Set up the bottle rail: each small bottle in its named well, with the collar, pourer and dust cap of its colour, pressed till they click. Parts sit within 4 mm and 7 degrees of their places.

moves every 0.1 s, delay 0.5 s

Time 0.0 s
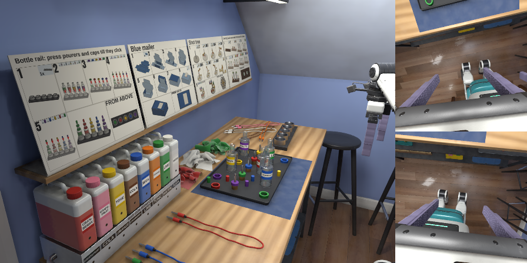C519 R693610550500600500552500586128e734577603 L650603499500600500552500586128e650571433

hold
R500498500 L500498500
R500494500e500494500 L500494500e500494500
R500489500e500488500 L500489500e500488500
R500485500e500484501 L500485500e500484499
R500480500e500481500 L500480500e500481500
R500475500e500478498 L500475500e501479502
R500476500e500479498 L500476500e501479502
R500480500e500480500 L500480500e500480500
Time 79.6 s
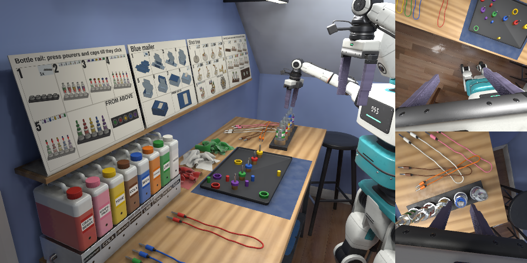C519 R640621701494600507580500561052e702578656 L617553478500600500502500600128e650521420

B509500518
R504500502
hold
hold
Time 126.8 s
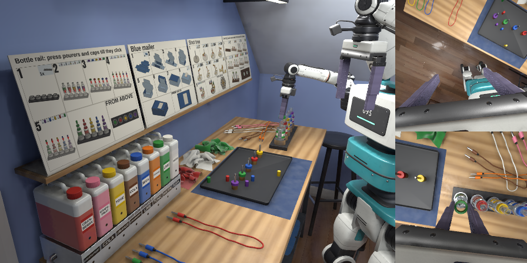C519 R615621649492600504543500590037e694570651 L613553466500600500488500599128e654521413

R500511499
R500510499
R500509500
R500507500
R500504500
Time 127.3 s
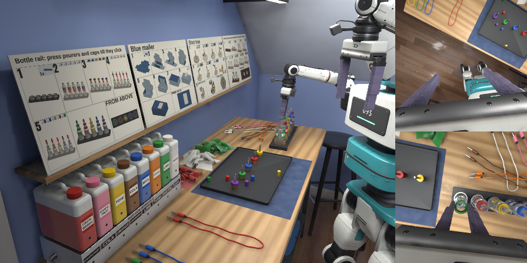C519 R615623648492600504543500590037e694570651 L613553466500600500488500599128e654521413

hold
hold
R500507500
R500515499
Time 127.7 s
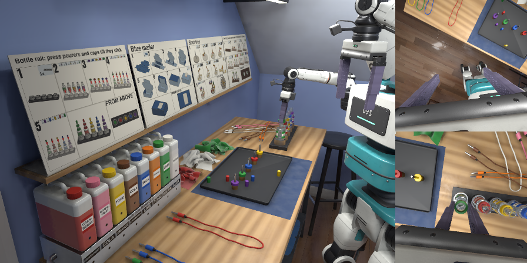C519 R615627648492600504543500590037e695570650 L613553466500600500488500599128e654521413

R500518499
R500516500500500500515
R501509500e501503500
hold
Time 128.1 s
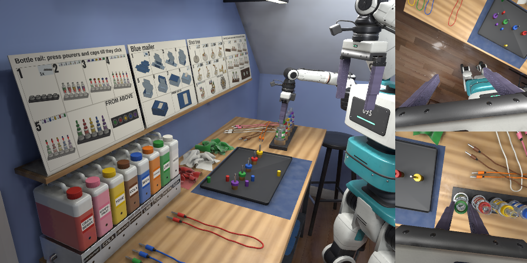C519 R615630648492600504543500590037e695570650 L613553466500600500488500599128e654521413

hold
hold
hold
R499492500
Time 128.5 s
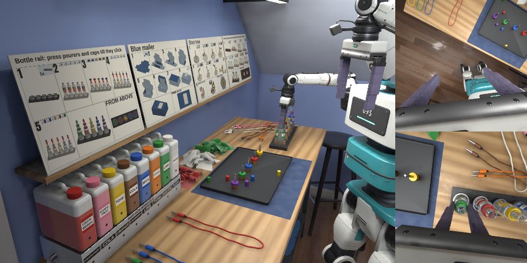C519 R615635648492600504543500590040e695570650 L613553466500600500488500599128e654521413

R499483499500499500494
R496472496
R491466491500498500500
R479477478500494500504
R468493466500491500500
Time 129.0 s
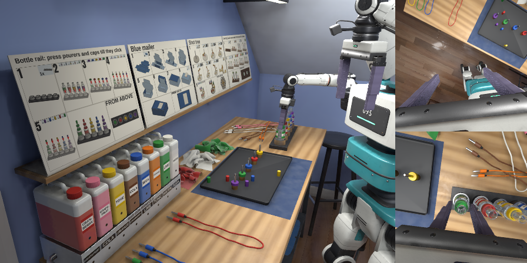C519 R615634648492600504543500590052e695570650 L613553466500600500488500599128e654521413

R464503463500490500500
R466507463500489500500
R468508461500489500500
R469508459500490500500
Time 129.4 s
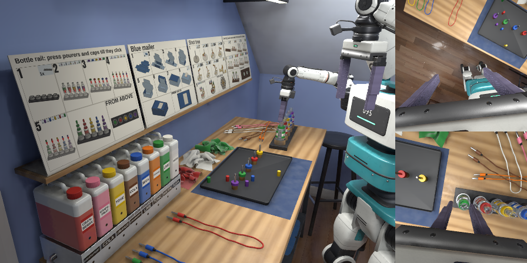C519 R609621641491600503536500593046e689570652 L613553466500600500488500599128e654521413

R470508458499490500500
R470508457499490501500
R471508456500490501500
R472508456500489501500e452509484
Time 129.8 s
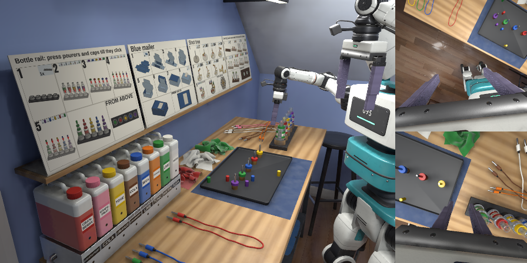C519 R594624624492600502521499598046e668573655 L613553466500600500488500599128e654521413

R471508456500489500500e454506481
R471508456499489501500e455507476
R472508455499490501500e459509474
R473508455500490501500e460506471
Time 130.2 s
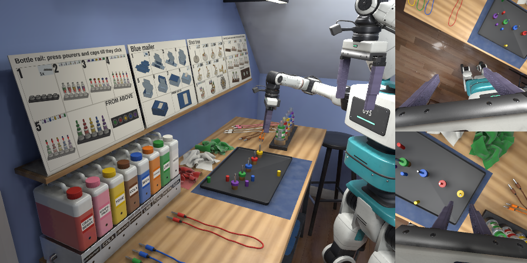C519 R582627607492600501507500600046e645578651 L613553466500600500488500599128e654521413

R473509455500490501500e463505469
R473509455499490501500
R474509454499489501500
R475509455500489501500
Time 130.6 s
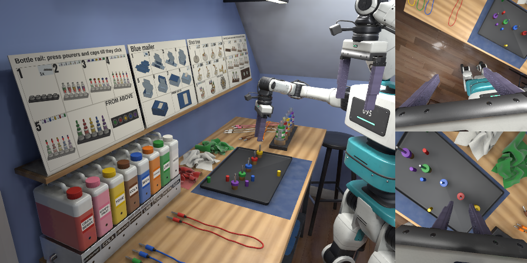C519 R570631587492600499491500600046e625582640 L613553466500600500488500599128e654521413

R475507455500490501500
R475507455500490501500
R475509456499490501500
R475512458499490501500
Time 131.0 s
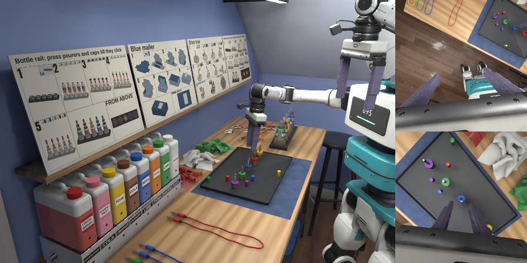C519 R557636564492600498473500596046e609584625 L613553466500600500488500599128e654521413

R477517462500491501500
R481521467500492501500
R488521480
R495518492499498501500
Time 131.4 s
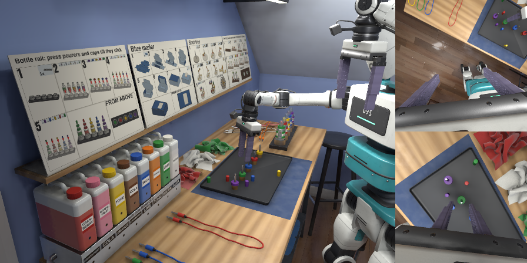C519 R547639546493600497460500592046e598586606 L613553466500600500488500599128e654521413

R497511498
hold
hold
R500500500
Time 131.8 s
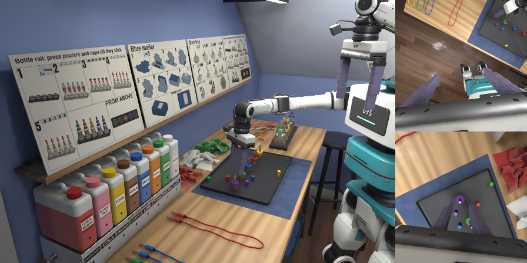C519 R539647532493600496450500587046e594588590 L613553466500600500488500599128e654521413

hold
hold
R500505500
R500510500
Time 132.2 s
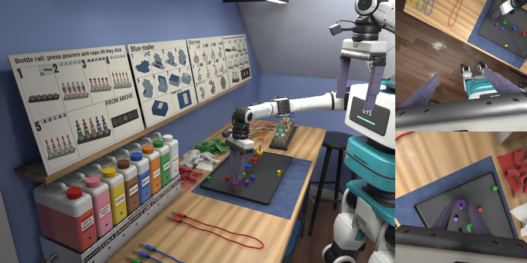C519 R539650531492600495449500586046e594589589 L613553466500600500488500599128e654521413

R499516499e500503498
R498518499
R499516500
R499512500
R500506500
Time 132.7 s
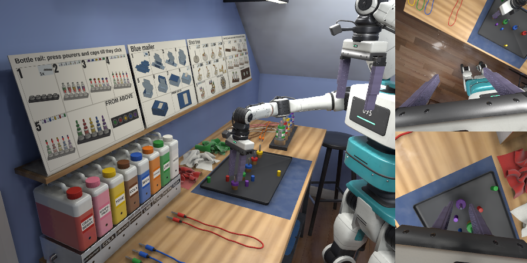C519 R539652531492600495449500586046e595591589 L613553466500600500488500599128e654521413

R500502500
hold
R500500500500500500475
hold
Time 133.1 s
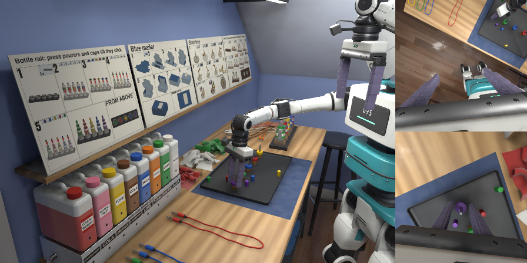C519 R538659531492600495449500586046e595593588 L613553466500600500488500599128e654521413

hold
hold
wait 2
R500499500
R500494500
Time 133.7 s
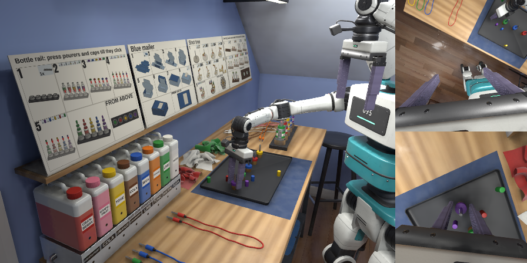C519 R538660531492600495449500586037e595593588 L613553466500600500488500599128e654521413

R500488500
R500481500
R500475501
R500472501
R500473500
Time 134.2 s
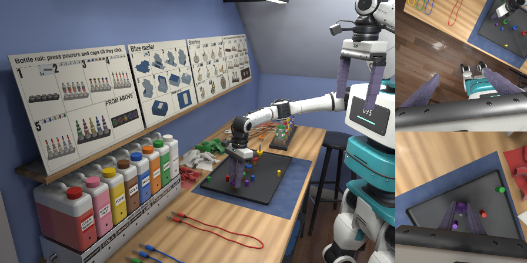C519 R538659531492600495449500586030e595593589 L613553466500600500488500599128e654521413

R500479499
R501486499
R501493500
R500497500
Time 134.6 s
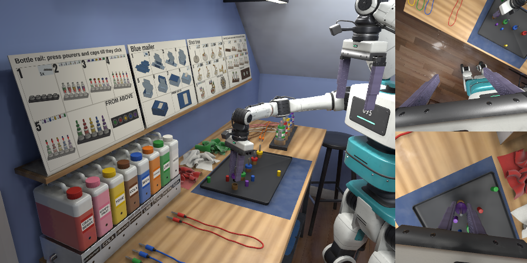C519 R538648531492600495449500586030e594588589 L613553466500600500488500599128e654521413

hold
hold
hold
R502492503500501500500
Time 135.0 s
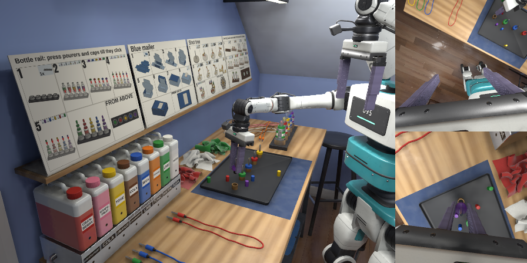C519 R538641531492600495449500586030e594585589 L613553466500600500488500599128e654521413

R506484508500502500500
R513481521500506500500
R520483534500509500500e508494537
R524486543500511499500e513495544
R527489547500513499500e518499546
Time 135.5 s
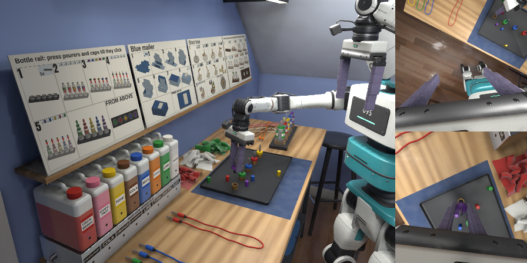C519 R539640531492600495450500586030e594584589 L613553466500600500488500599128e654521413

R528492547500513499500e521500544
R528493548500513498500
R529494548500513498500
R529494548500513499500
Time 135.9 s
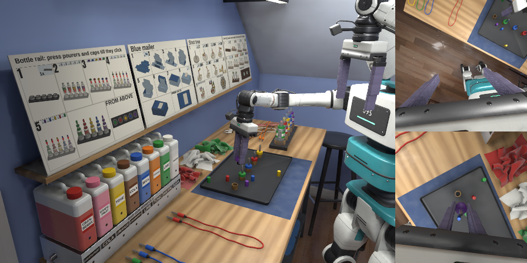C519 R546632545491600496461500592030e598582605 L613553466500600500488500599128e654521413

R530494548501513499500
R530493548501513499500
R529493547500513499500
R529494546500513498500
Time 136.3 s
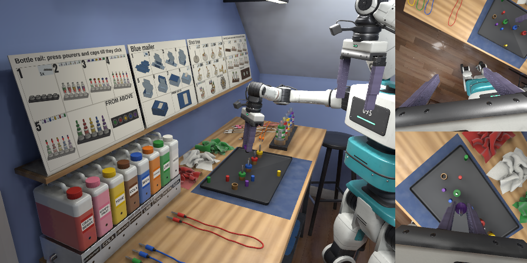C519 R557629563490600497478500597030e609583624 L613553466500600500488500599128e654521413

R529494546500513499500
R529494547500513499500
R529494547500513499500
R528494547500513499500
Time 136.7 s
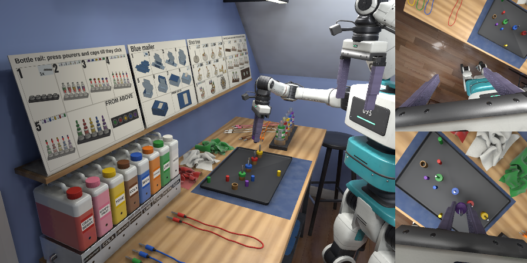C519 R571626587490599500500500600030e625581641 L613553466500600500488500599128e654521413

R528494548501513499500
R529493548501513499500
R528493548500513500500e548493504
R527493547500513500500
